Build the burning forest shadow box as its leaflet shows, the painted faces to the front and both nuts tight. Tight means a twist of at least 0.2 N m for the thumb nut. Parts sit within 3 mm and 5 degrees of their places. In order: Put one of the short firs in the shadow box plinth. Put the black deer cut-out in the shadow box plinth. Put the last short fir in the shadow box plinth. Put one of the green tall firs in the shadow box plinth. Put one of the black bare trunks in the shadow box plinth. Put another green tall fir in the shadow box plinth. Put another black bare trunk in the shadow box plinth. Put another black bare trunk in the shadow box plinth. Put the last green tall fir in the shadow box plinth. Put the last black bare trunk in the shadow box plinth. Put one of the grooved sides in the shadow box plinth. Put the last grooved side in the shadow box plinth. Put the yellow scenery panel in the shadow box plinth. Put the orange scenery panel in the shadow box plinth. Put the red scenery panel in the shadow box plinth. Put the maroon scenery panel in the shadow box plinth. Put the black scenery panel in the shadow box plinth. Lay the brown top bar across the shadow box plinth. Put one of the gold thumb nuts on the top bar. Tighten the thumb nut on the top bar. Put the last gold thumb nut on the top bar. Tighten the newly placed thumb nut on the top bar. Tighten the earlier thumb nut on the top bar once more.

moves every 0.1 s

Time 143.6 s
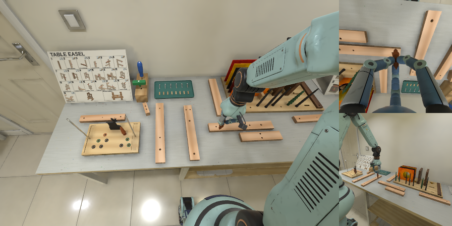C557 R560643330500600501408500540008t500490646i511506646m489506646e556514274

R450500481500498501500
R449499482500497501500
R448498482i480490487m520491487
R450498482500498501500
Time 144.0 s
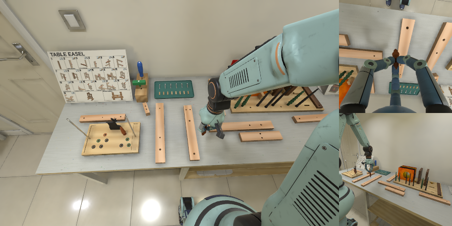C557 R538643322500600501407500537008t500490646i511506646m489507646e548512269

R451498482500498501500
R451498481500498502500
R449498481499498502500
R448499482499498501500
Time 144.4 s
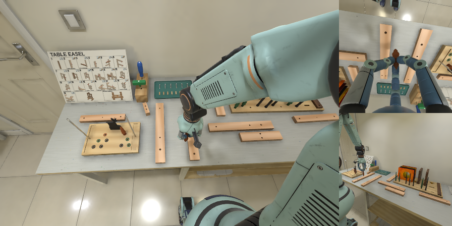C557 R517642314500600501406499534008t500490646i511506646m489507646e542511266

R447500483500498501500
R447500485500498501500
R446499487499498501500
R446499491
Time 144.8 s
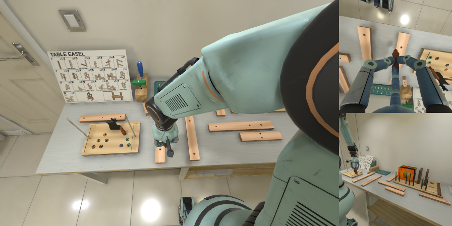C557 R494642307500600501405500531008t500490646i511506646m489507646e533513266

R446501494
R446502497
R444503500i479491487
R445502501
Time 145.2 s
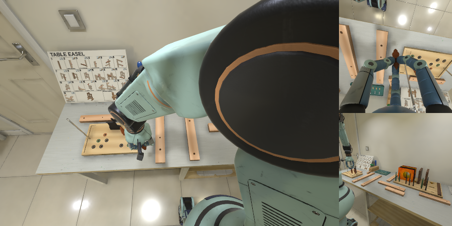C557 R470642306500600501405500531008t500490646i511506646m489507646e520518269

R446500501
R446500501
R446501501
R445503499
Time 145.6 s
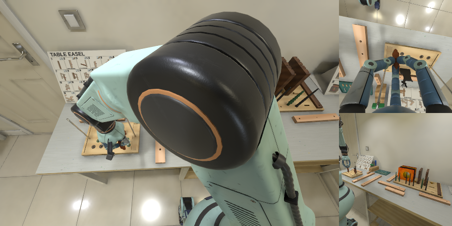C557 R449642306500600501405500531008t500490646i510506646m489507646e506526271

R446504498
R449503500
R453504504
R462508514
